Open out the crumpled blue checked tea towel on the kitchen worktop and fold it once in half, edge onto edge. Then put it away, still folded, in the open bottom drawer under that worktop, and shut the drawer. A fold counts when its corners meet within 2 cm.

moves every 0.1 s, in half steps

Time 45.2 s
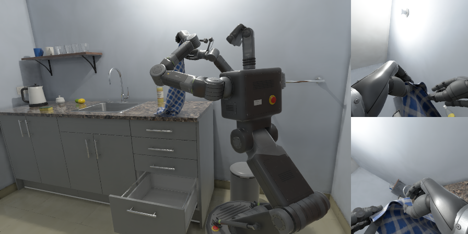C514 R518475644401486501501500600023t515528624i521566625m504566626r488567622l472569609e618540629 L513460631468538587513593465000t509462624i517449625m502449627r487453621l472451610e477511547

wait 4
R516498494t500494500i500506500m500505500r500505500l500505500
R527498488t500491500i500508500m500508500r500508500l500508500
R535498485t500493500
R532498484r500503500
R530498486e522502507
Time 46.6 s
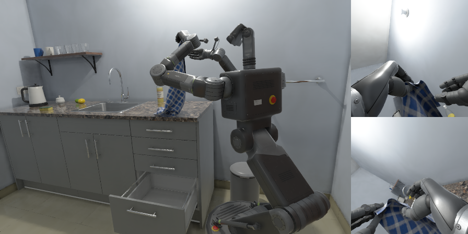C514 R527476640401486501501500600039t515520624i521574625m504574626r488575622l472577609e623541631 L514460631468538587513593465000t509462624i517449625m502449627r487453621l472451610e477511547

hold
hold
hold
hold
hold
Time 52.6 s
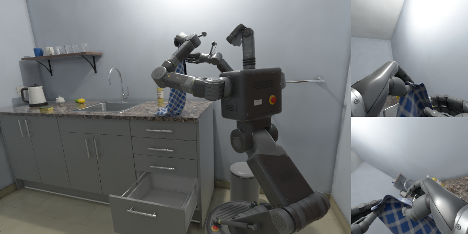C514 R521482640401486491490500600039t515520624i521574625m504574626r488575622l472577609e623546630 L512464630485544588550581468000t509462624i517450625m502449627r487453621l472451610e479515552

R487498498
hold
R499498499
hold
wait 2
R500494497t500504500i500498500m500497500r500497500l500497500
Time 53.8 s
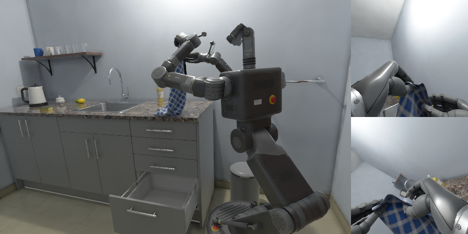C514 R519481640401486491491500600023t515528624i521567625m504565626r488566622l472568609e621545629 L512464630485544588550581468000t509462624i517450625m502449627r487453621l472451610e479515551

Rt500504500i500496500m500494500r500495500l500495500
Rt500504500i500496500m500494500r500495500l500495500
Rt500504500i500496500m500494500r500495500l500495500
Rt500504500i500496500m500494500r500495500l500495500
Rt500505500i500495500m500494499r500495500l500495500
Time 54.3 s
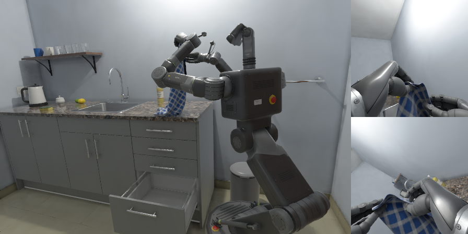C514 R519481640401486491491500600010t515534624i521561625m504555626r488558622l472560609e621545629 L512464630485544588550581468000t509462624i517450625m502449627r487453621l472451610e479515551

Rt500505500i500495500m500494499r500495500l501495500
Rt500505500i500495500m500495500r500494500l501495500
Rt500505500i500495500m500495500r500494500l500495500
Rt500506500i500495500m500495500r500494500l500495500
Rt500508499i500494500r500495500l500495500
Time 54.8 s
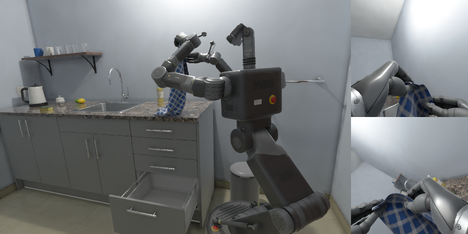C514 R519481640401486491491500600001t515537626i521555626m504551627r488550622l472552609e621545629 L512464630485544588550581468000t509462624i517450625m502449627r487453621l472451610e479515551

Rt500505499i500493499l500496500
Rt500504498i500492498
Rt501514496m500494497
Rt502523492i499491496m501492496
Rt503530489i498488495m501490495
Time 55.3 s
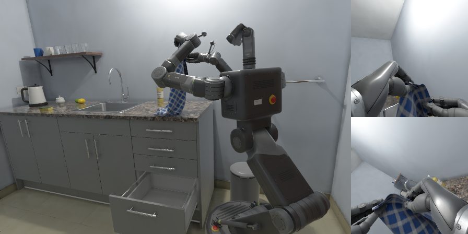C514 R519481640401486491491500600000t515537626i522551626m504551627r488547622l472549609e621545629 L512464630485544588550581468000t509462624i517450625m502449627r487453621l472451610e479515551

hold
hold
hold
hold
hold
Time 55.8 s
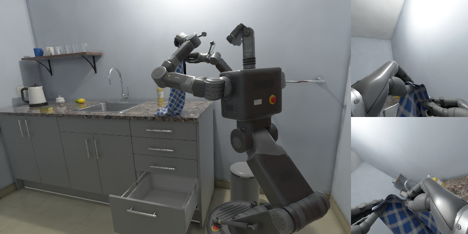C514 R519481640401486491491500600000t515539625i520552626m503549627r488547622l472549609e621545629 L512464630485544588550581468000t509462624i517450625m502449627r487453621l472451610e479515551

hold
hold
hold
hold
hold
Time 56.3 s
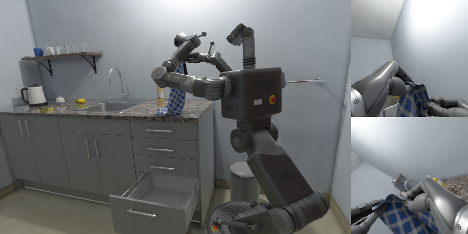C514 R519481640401486491491500600000t515539625i520552626m503549627r488547622l472549609e621545629 L512464630485544588550581468000t509462624i517450625m502449627r487453621l472451610e479515551

hold
hold
hold
hold
hold
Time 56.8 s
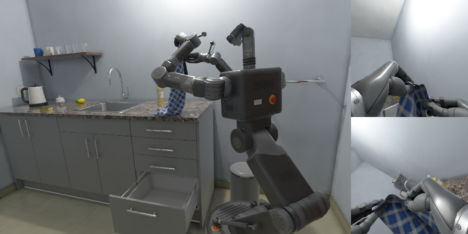C514 R519481640401486491491500600000t515539625i520552626m503549627r488547622l472549609e621545629 L512464630485544588550581468000t509462624i517450625m502449627r487453621l472451610e479515551

hold
hold
hold
hold
hold
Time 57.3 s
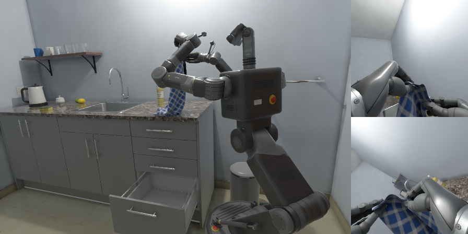C514 R519481640401486491491500600000t515539625i520552626m503549627r488547622l472549609e621545629 L512464630485544588550581468000t509462624i517450625m502449627r487453621l472451610e479515551

hold
hold
hold
hold
hold
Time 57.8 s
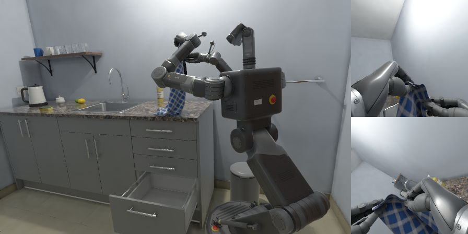C514 R519481640401486491491500600000t515539625i520552626m503549627r488547622l472549609e621545629 L512464630485544588550581468000t509462624i517450625m502449627r487453621l472451610e479515551

hold
hold
L503498497
L503498494t507484494i503508497m502502497r499493501l499494501
Lt506504499i503491501m500486499r498479502l498482501
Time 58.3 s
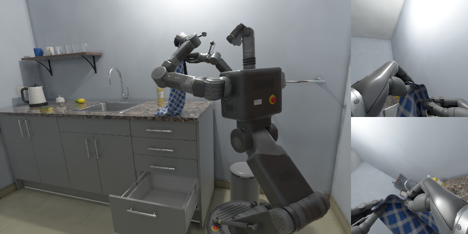C514 R519481640401486491491500600000t515539625i520552626m503549627r488547622l472549609e621545629 L512464630485544588550581468000t510461624i519449626m503448626r487449622l471447610e479515551

L502496493t506520500i503475500m501477499r498472501l500474500
L502496493t504525500i501475500m501480500r501481500l501478499
L502496493t501519500i501481499m501485500r502491498l502487499
L502498493t500508500r502494499l501494499
R503496500 L502498490i500498500
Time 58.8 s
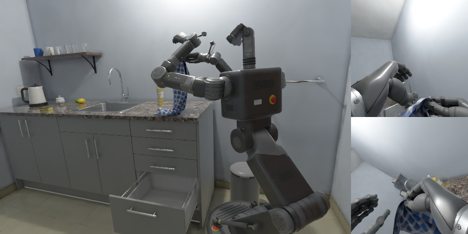C514 R519481640401486491491500600000t515539626i520552626m503549627r488547622l472549609e621545629 L512464629485544588550581468047t515485624i521422625m504422626r488423622l472421610e479515551

R506496500 L500496479t500500501r500497500
R510494502 L496492466t500499500
R511492501 L493490457
R511490501 L492492456
R511484501 L486498458
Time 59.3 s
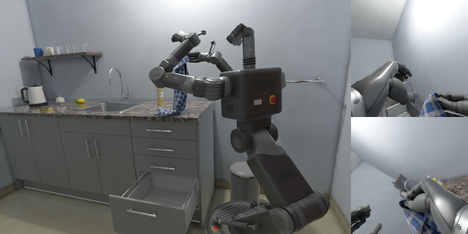C514 R520480641401486491491500600000t515539626i520552626m503549627r488547622l472549609e622544630 L510463621485544589550581469046t515484624i521422626m504422626r487422622l472420609e476515547

R513480502503500500500 L483504461
R513476502510500496500 L480506469500508500500e475518461
R511474501519500491500 L478510476499516499500e472526455
R513466499528500486500 L471516480500522497500e466542442
R514456498535500485500 L463524480500528497500e465556432
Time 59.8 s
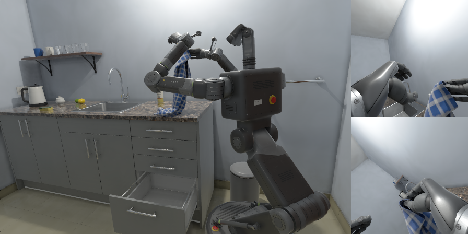C514 R522474641401494489490487599000t515539626i520552626m503549627r488547622l472549609e625539631 L504466614495544590547580463046t515484624i521422626m504422626r487422622l472420609e470520537

R518446499536500483500 L456528478501530499500
R517446498536500483500e532434509 L453534478501530499500
R518442499536500483500 L454534480501530499500
R517444498538500482500 L457536482500530497500
R517442498538500482500 L460538485500530497500
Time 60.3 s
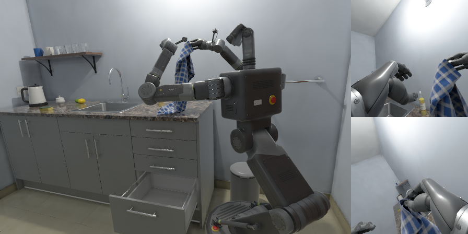C514 R526462641401513490486459590000t515540625i520552626m503549627r488547622l472549609e632523633 L493475610518544588537580453046t515484624i521422626m504422626r487422622l472420609e464534517

R516446496536500483500 L462542488500530497500
R516446496536500483500 L465546491500528494500
R516450496533500483500 L471546494499524490500
R513454496532500484500 L479544498494518478500
R511460498530502486500 L483540499490514468500e503510468
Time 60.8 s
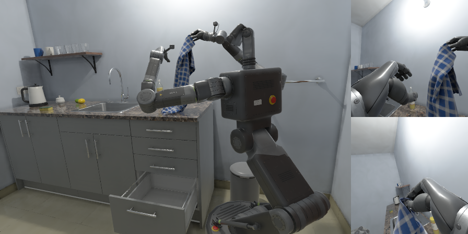C514 R528451641404529496478438575000t515540625i520552626m503549627r488547622l472549609e636509631 L486486608540542582535575444046t515484624i521422626m504422626r487422622l472420609e463541503

R509464498529502487500 L487538501488512463500
R510462496527500488500 L489540502488510463500
R509466495528500486500 L490544504488510463500
R509464495529500487500 L491546505486510464500
R509464495529500487500 L491546505488510463500
